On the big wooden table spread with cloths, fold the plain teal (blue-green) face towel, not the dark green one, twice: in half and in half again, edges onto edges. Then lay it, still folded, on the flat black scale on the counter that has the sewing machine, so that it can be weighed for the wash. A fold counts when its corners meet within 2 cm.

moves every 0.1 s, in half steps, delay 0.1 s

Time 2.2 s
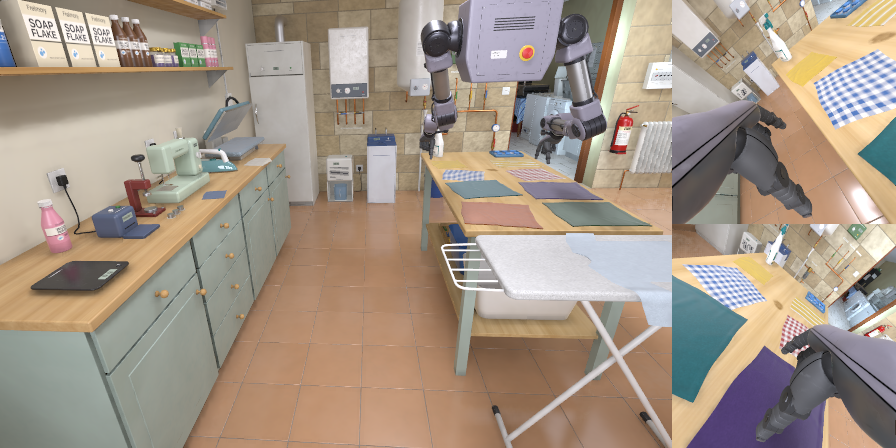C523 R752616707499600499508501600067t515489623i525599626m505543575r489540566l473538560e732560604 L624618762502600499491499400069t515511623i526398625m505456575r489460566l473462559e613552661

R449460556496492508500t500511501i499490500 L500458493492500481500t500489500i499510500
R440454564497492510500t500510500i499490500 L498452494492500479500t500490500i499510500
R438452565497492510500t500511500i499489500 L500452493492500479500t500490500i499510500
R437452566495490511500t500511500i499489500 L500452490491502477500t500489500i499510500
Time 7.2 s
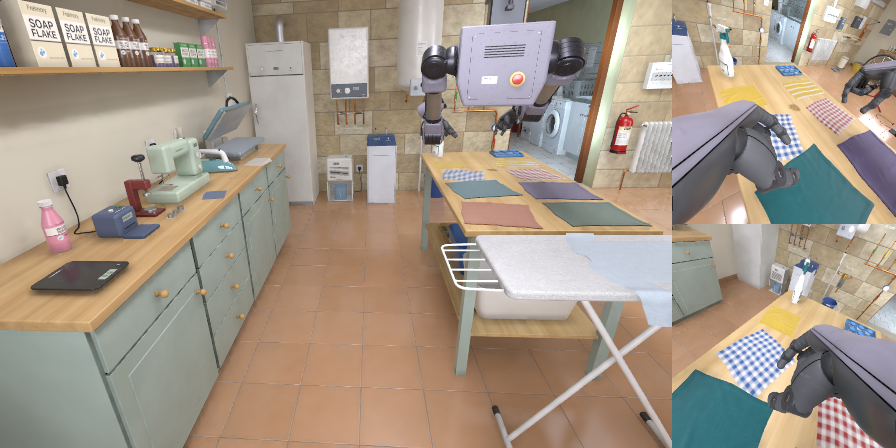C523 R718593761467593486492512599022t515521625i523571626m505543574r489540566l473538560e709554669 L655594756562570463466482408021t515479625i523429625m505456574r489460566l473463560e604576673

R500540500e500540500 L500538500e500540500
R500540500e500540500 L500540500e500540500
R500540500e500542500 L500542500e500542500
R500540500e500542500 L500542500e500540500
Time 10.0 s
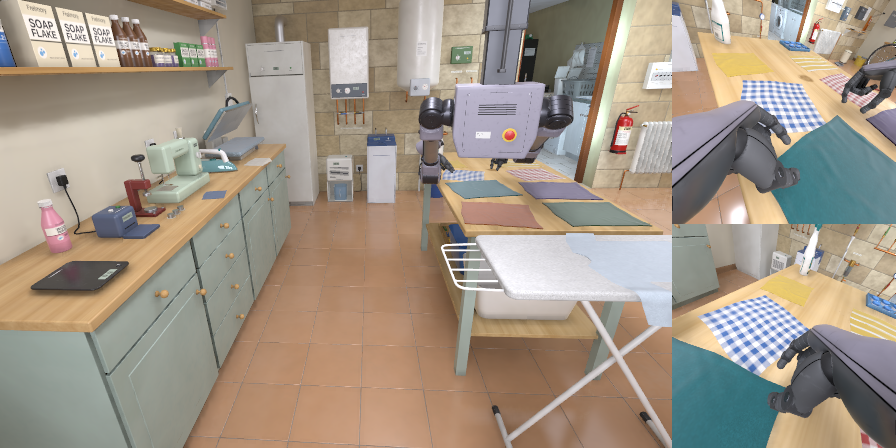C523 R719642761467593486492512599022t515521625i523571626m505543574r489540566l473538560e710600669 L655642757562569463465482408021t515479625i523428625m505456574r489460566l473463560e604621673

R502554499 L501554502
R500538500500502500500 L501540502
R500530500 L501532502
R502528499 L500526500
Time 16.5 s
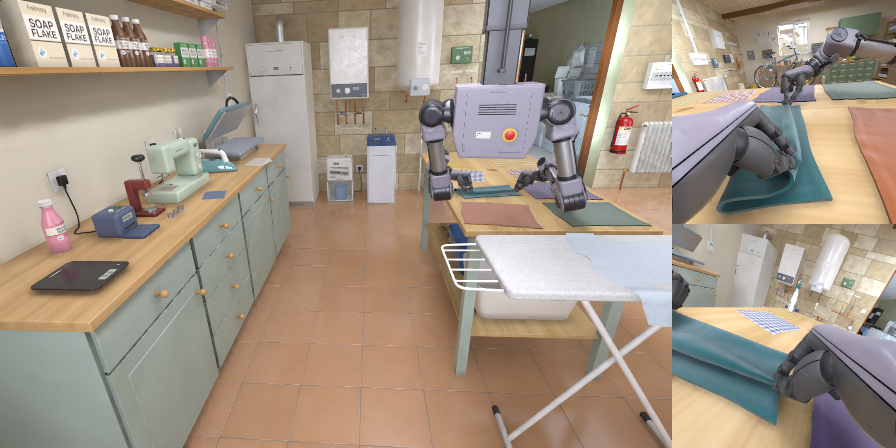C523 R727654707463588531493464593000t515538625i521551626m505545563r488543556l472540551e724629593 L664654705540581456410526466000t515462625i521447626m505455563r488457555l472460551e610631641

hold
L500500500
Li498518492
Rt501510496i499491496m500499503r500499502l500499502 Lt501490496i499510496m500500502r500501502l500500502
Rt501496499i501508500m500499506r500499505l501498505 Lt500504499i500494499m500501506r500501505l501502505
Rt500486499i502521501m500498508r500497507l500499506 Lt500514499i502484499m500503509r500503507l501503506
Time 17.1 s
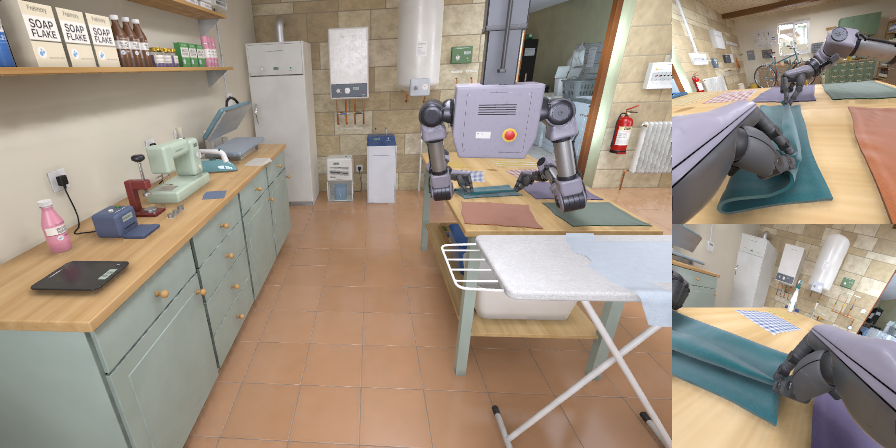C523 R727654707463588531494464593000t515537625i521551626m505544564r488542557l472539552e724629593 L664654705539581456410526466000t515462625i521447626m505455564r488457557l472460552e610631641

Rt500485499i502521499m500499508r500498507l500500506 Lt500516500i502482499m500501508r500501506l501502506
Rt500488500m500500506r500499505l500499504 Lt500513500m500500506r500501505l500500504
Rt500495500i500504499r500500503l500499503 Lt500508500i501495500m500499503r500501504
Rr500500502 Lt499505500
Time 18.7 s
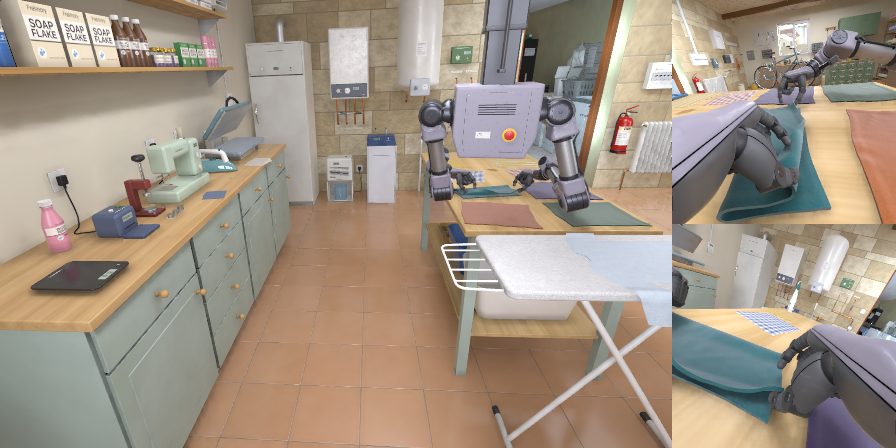C523 R728652705463588531494464593020t515522624i523571625m505543574r489540566l473538560e726629591 L664650703539581457409526466020t515478624i523430626m505456575r489460567l473462560e610631640

R521478481 L469466507501490502500
R511478495 L445466534502482503500
R509484499 L431464551501476504500
R507484500 L427464559501474504500
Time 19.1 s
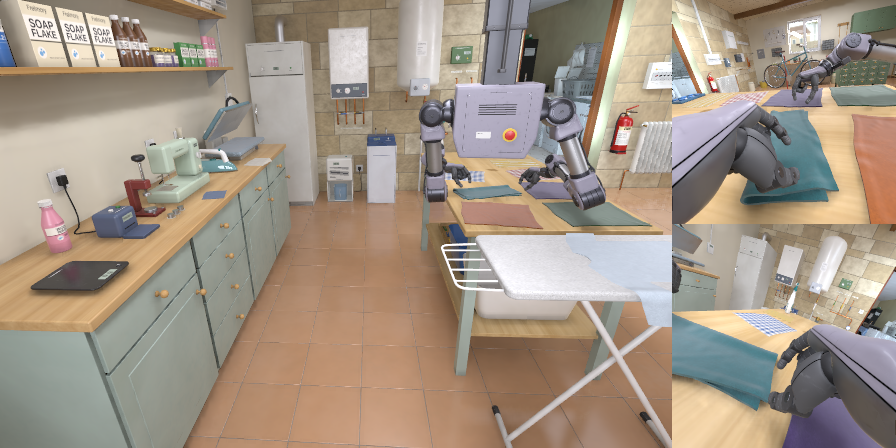C523 R732648701463588531494464593020t515522624i523571625m505543574r489540566l473538560e735624585 L655643707542582462413525457020t515478624i523429626m505456575r489460566l473462560e603632640

R509484499 L426464562502472503500
R510482500 L425464560503472505500
R509482499 L425464560503472505500
R510480500 L425464560502472503500
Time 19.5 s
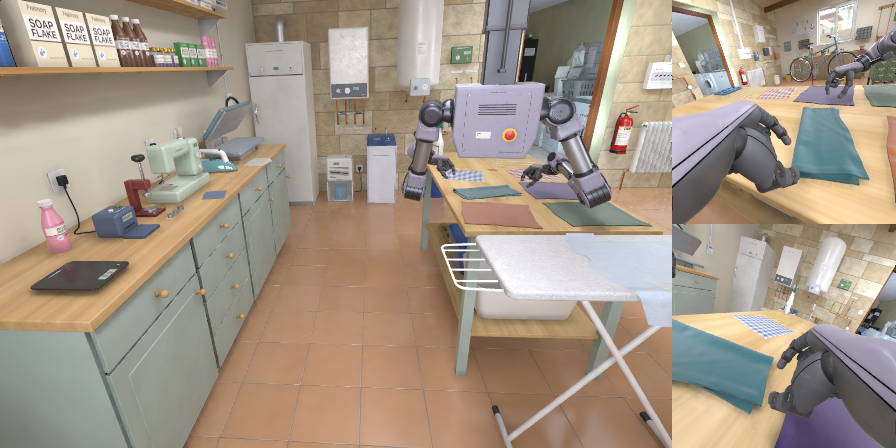C523 R734644701463588531494464593020t515522624i523571625m505543574r489540566l473538560e739622584 L639635720546584472423522441020t515478624i523429626m505456575r489460566l473462560e580631647

R511478502 L425464560502472503500
R510478503 L427464559502474503500
R508478501 L428464561503474505500
R510478500 L428466561503472505500
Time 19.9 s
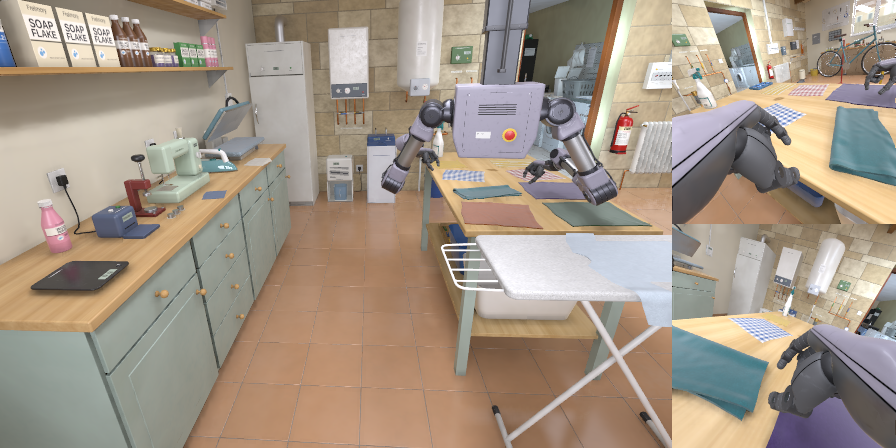C523 R736639701463588531494464593020t515522624i523571625m505543574r489540566l473538560e744619584 L622627734548586483436521427020t515478624i523429626m505456575r489460566l473462560e557623654

R511478502 L426464562503472505500
R510480503 L430466557502474503500
R508482501 L436468552502476503500
R507486500 L452478539502482503500
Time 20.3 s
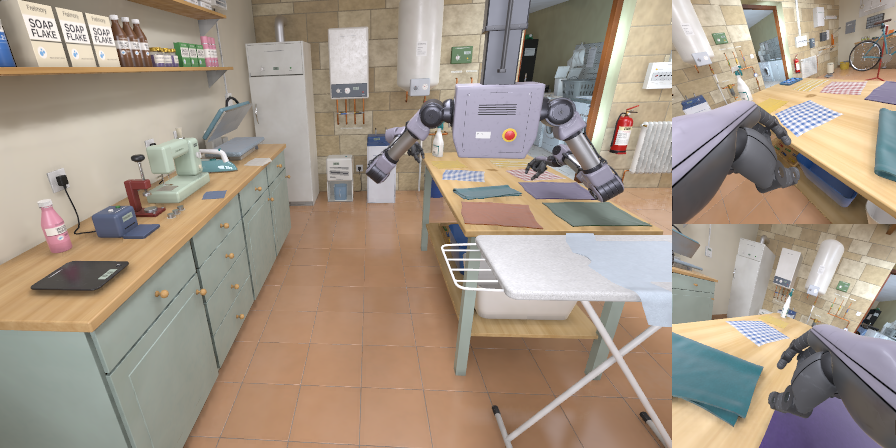C523 R739635702463588531494464593020t515522624i523571625m505543574r489540566l473538560e749616585 L606619747547588494451521415020t515478624i523429626m505456575r489460566l473462560e541611659

R507490500 L466484529502486503500
L483492514
L495498503
hold
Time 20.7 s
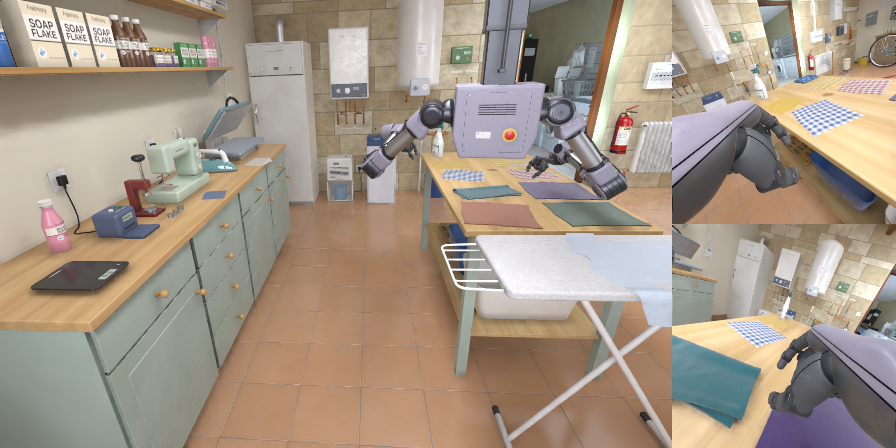C523 R740633702463588531493464593020t515522624i523571625m505543574r489540566l473538560e751614584 L599616753546589499458521412020t515478624i523429626m505456575r489460566l473462560e536606661

hold
R493508500493500500500
R484518502484500499500
R478526503476500497500
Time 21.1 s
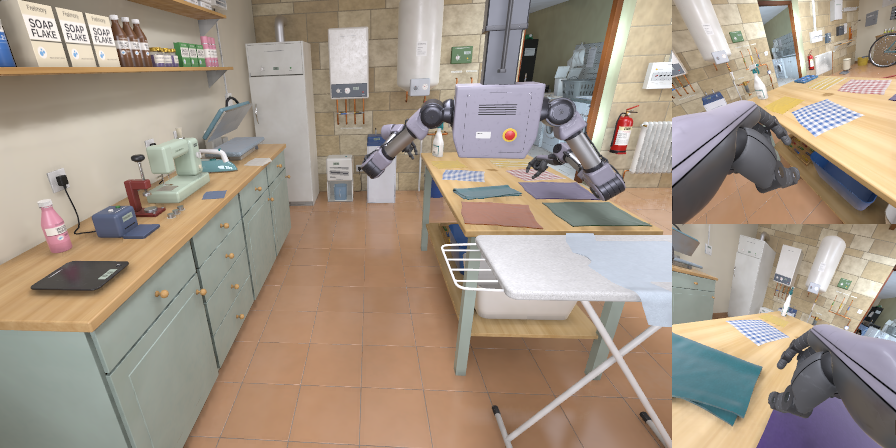C523 R739634702463589528493468594020t515522624i523571625m505543574r489540566l473538560e750615585 L599616752546589499458521412020t515478624i523429626m505456575r489460566l473462560e536606661

R472534502472500498500
R471536504469500497500
R472534502467500499500
R472534502467500499500
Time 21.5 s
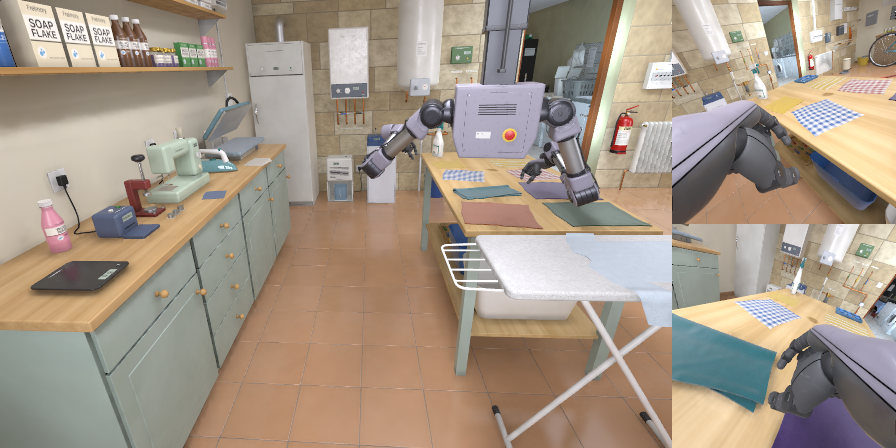C523 R733642701465593508493489599020t515522624i523571625m505543574r489540566l473538560e737625597 L599616753546589499458521412020t515478624i523429626m505456575r489460566l473462560e536606661

R472534502469500497500
R477528502473500497500
R484524502479498498500
R491524501489498498500
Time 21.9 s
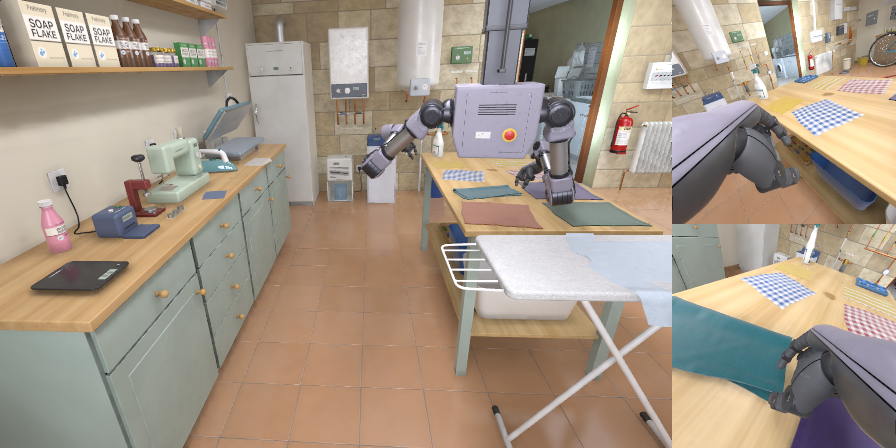C523 R727649701466593488494510599020t515522624i523571625m505543574r489540566l473538560e723630610 L599616753546589499458521412020t515478624i523429626m505456575r489460566l473462560e536606661

R496526501
R497528500
R499526498
R500516500
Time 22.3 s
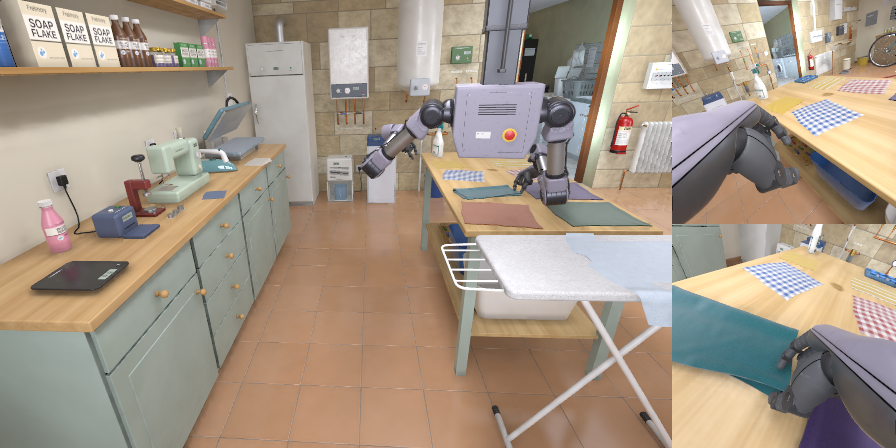C523 R726655701467593485493514599020t515522624i523571625m505543574r489540566l473538560e718630612 L599616752546589499458521412020t515478624i523429626m505456575r489460566l473462560e536606661

hold
hold
R500502500
R500506500i500500501
R499504498
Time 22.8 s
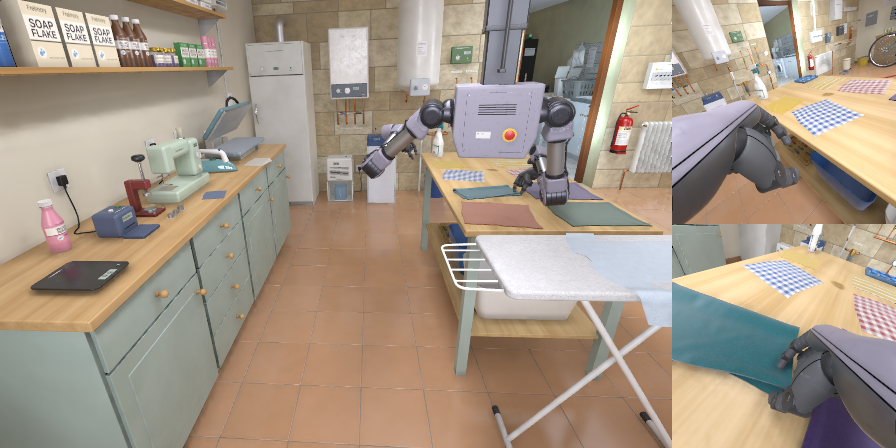C523 R726656701467593485493513599020t515522624i523570625m505543574r489540566l473538560e718631612 L599616753546589499458521412020t515478624i523429626m505456575r489460566l473462560e536606661

R499502496
R498502494i500501500
R496502491
R495504489
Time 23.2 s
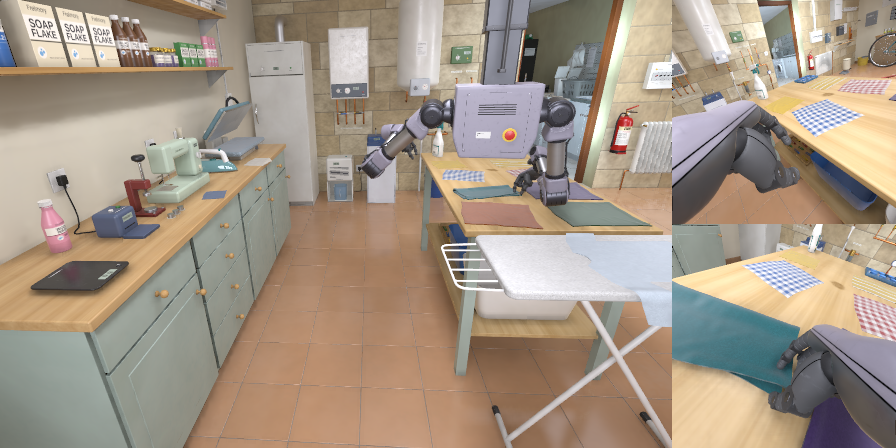C523 R726656700467593485493513599020t515522624i523571626m505543574r489540566l473538560e718631611 L599616753546589499458521412020t515478624i523429626m505456575r489460566l473462560e536606661

R496502488
R498502490
R496504491
R498502494
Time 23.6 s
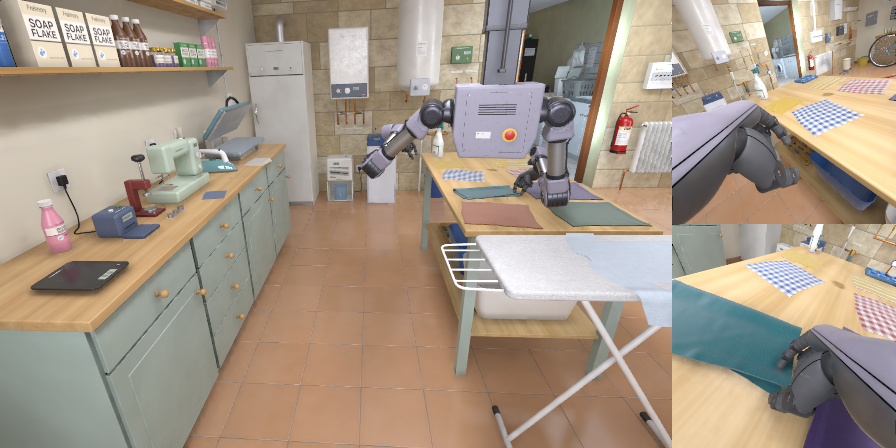C523 R726656698467593485493513599021t515522624i523571626m505543574r489540566l473538560e717631609 L599616753546589499458521412020t515478624i523429626m505456575r489460566l473462560e536606661

hold
Ri500499500
hold
R499498498
R499480498
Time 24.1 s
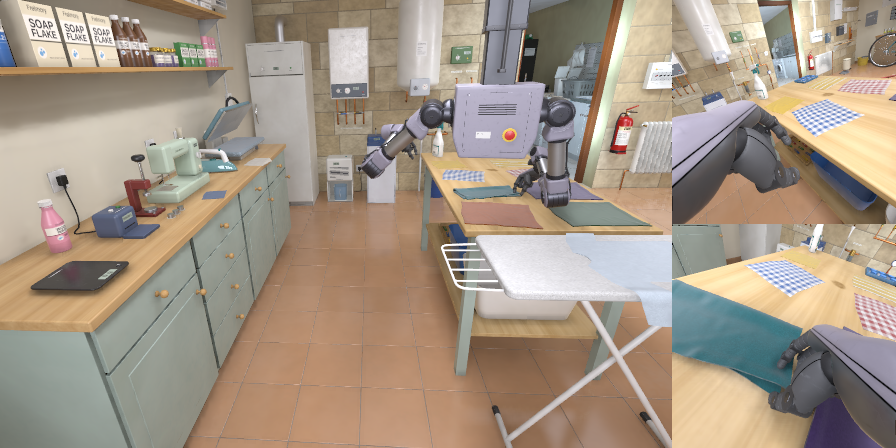C523 R725656698467593485493513599020t515522624i523571626m505543574r489540566l473538560e717631608 L599616753546589499458521412020t515478624i523429626m505456575r489460566l473462560e536606661

R498458501
R496444508509500496500
R492438516519500489500
R487434516525500487500
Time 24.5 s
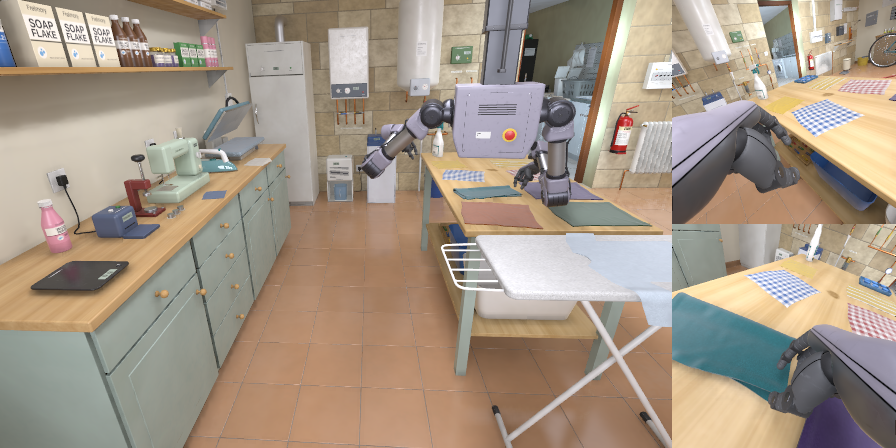C523 R725646699469595490493508599020t515522624i523570626m505543574r489540566l473538560e718631610 L599616753546589499458521412020t515478624i523429626m505456575r489460566l473462560e536606661

R487436516525500487500
R490448514522500489500
R494464512514500492500
R496482505508500497500
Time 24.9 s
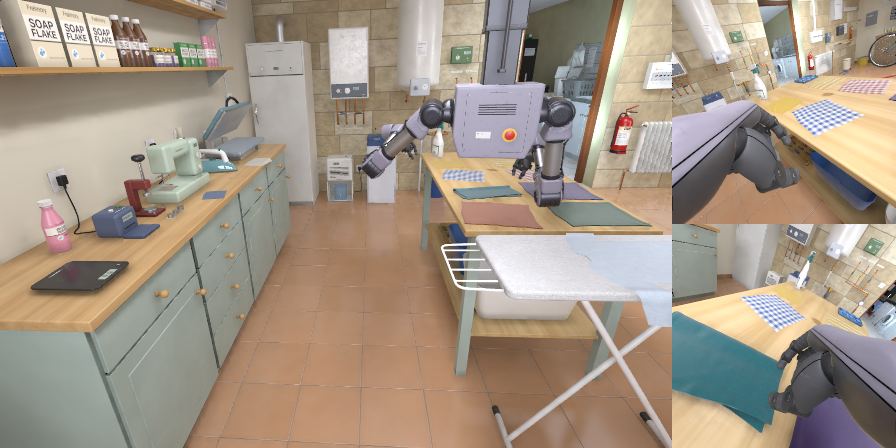C523 R723634703478597507493492599020t515522624i523570626m505543574r489540566l473538560e712632612 L599616753546589499458521412020t515478624i523429626m505456575r489460566l473462560e536606661

hold
R500500500
hold
hold
hold
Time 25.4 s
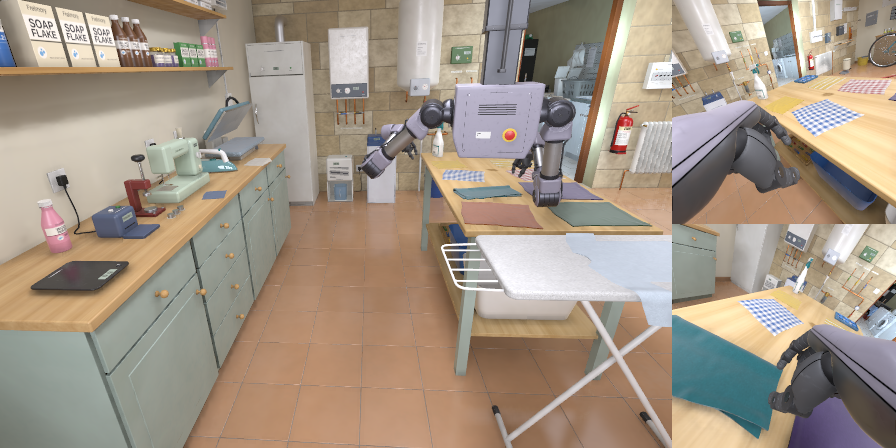C523 R722633704478597509493489599020t515522624i523570626m505543574r489540566l473538560e711632612 L599616753546589499458521412020t515478624i523429626m505456575r489460566l473462560e536606661

R501500502
R501500504 B499500500
R499500506 B497500500
R499500508 B496499500
R500500510 B495499499
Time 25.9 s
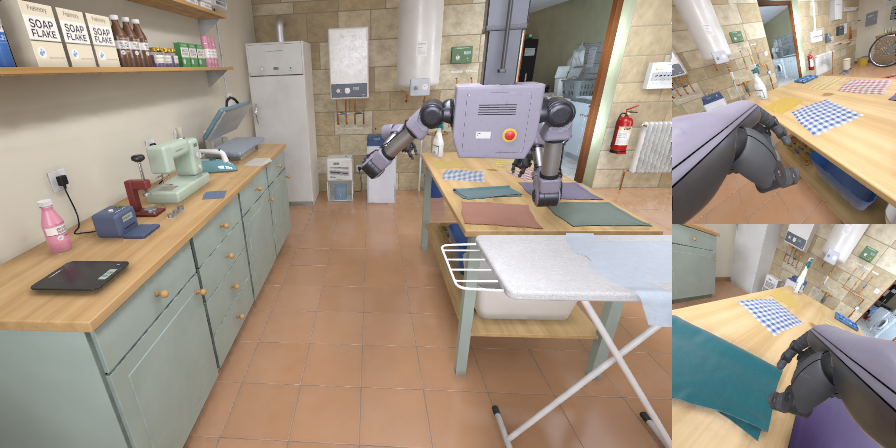C523 R722633704478597509493489599020t515522624i523570626m505543574r489540566l473538560e710632613 L599616752546589499458521412020t515478624i523429626m505456575r489460566l473462560e535606660

R502500513 B494499499
R500500514 B493499499
R500500517 B492498499
R499500520500498500500 B491498498
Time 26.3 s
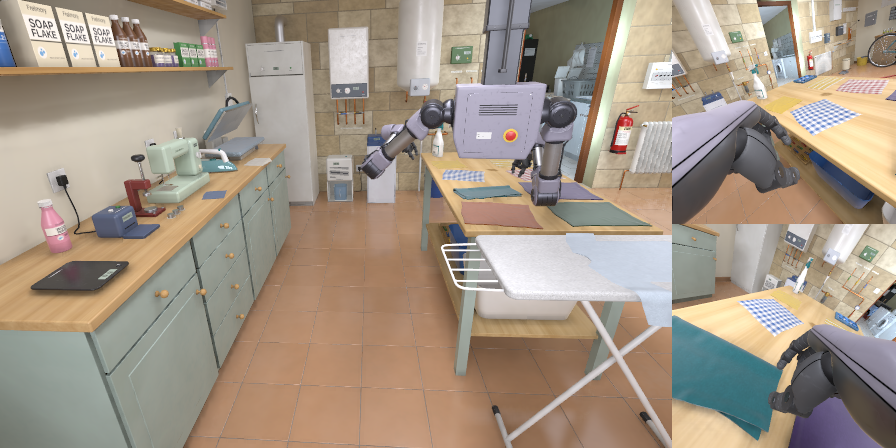C523 R722633704478597509494490599020t515522624i523570626m505543574r489540566l473538560e709631613 L599616750546589499458521412020t515478624i523429626m505456575r489460566l473462560e535606658

R501500522 B489498498
R500500524 B488498498
R498502526 B488498499
R501500529 B487498499
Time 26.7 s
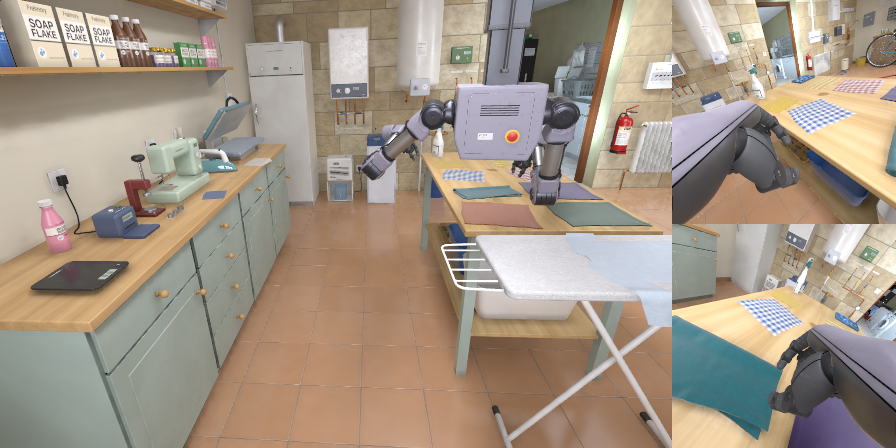C523 R722633704478597509493490599020t515522624i523570626m505543574r489540566l473538560e708630613 L600616745546589499457521412020t515478624i523429626m505456575r489460566l473462560e535606654

R500498532 B486497498
R499500530 B485497497
R500500532499498498500 B485497498
R499500533 B485497498
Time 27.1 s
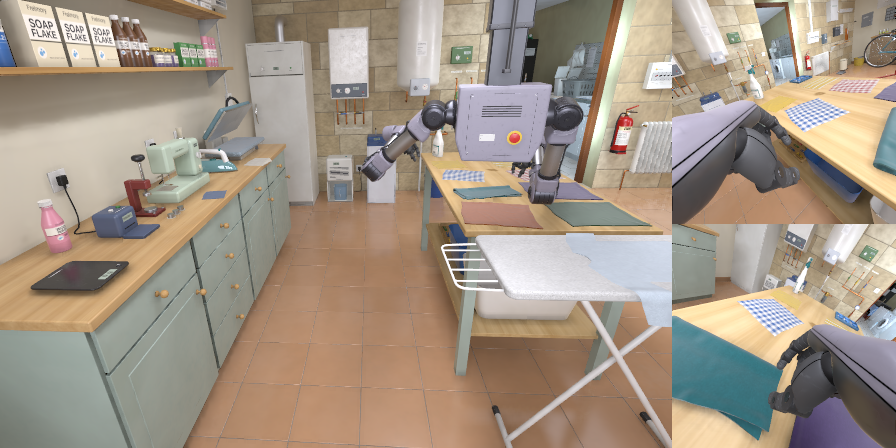C523 R722633704478597509494490599020t515522624i523570626m505543574r489540566l473538560e706629613 L600616739546589499457521412020t515478624i523429626m505456575r489460566l473462560e535606648

R498500536 B485497498
R500500534502500499500 B484497497
R500500534 B484497498
R499500537 B483497498
